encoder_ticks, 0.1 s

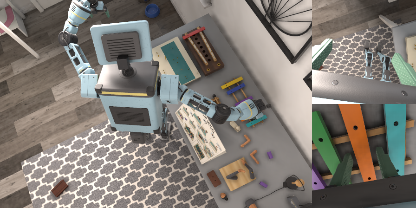R joints 115 121 -125 62 -77 62 -2, 5 -805 20, 0 0 -100, -85 -52 0, 44. L joints 126 39 -78 75 97 -115 39, 544 286 408, 0 0 -100, 0 -100 0, 110. Torso joints 460. Base. Camera -532 -401 1926, 29 15 -95, 9 -99 -12
3352,3420,624,2754,1176,2748,2020,44,3487,2489,1161,2899,3155,743,2492,110,460,0,0,2048

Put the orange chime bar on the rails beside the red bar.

3352,3420,624,2755,1176,2748,2021,17,3487,2489,1161,2899,3155,743,2492,110,460,0,0,2048
